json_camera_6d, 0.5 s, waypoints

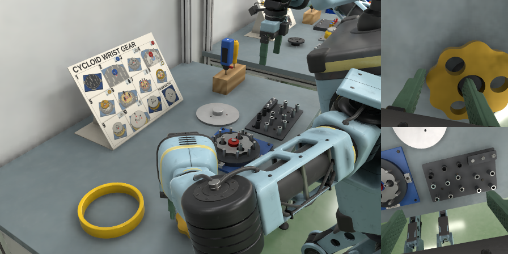R 265 -239 1141, 0 84 54, 54 -46 70, 110. L -13 220 857, 0 84 55, 99 7 -11, 51. Base. Camera 688, 0 -84 -54
{"right": {"position": [0.265, -0.239, 1.141], "rotation": [-0.839, -0.293, 0.459, 0.544, -0.457, 0.703], "gripper": 0.110}, "left": {"position": [-0.013, 0.220, 0.857], "rotation": [0.133, -0.543, 0.829, 0.991, 0.069, -0.114], "gripper": 0.051}, "base": [0.000, 0.000, 0.000]}

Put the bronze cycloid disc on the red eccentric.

{"right": {"position": [0.265, -0.240, 1.140], "rotation": [-0.839, -0.293, 0.459, 0.544, -0.457, 0.704], "gripper": 0.110}, "left": {"position": [-0.013, 0.221, 0.858], "rotation": [0.133, -0.543, 0.829, 0.991, 0.069, -0.113], "gripper": 0.014}, "base": [-0.001, 0.000, 0.000]}
